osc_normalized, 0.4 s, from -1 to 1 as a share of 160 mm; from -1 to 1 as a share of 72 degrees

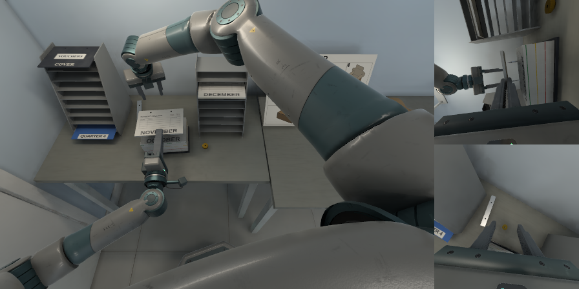R 817 34 142, 37 2 -93, 6 -100 1, 61. L 611 39 128, 97 -22 1, 1 0 -100, 6. Base. Camera 124 -22 715, 53 -18 -83, -31 -95 0

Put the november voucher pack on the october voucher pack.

[0.000, 0.000, 0.000, 0.000, 0.000, 0.000, 0.05, 0.001, -0.010, 0.003, 0.000, 0.003, 0.001, 1.00, 0.000, 0.000, 0.000]
